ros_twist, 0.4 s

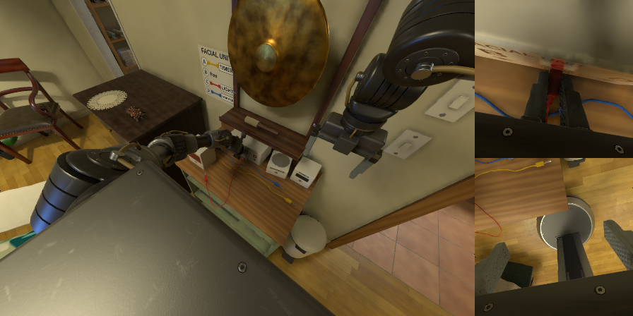R 454 9 468, 0 0 -100, 0 -100 0, 110. L 623 388 47, 49 -1 -87, -1 -100 0, 14. Base. Camera 106 46 798, 49 38 -78, 61 -79 0

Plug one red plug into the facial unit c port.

right_twist: {linear: {x: 0.000, y: 0.000, z: 0.000}, angular: {x: 0.00, y: 0.00, z: 0.00}}
right_gripper: {position: 0.110}
left_twist: {linear: {x: -0.012, y: -0.001, z: 0.000}, angular: {x: 0.01, y: -0.01, z: 0.01}}
left_gripper: {position: 0.000}
cmd_vel: {linear: {x: 0.000, y: 0.000}, angular: {z: 0.000}}
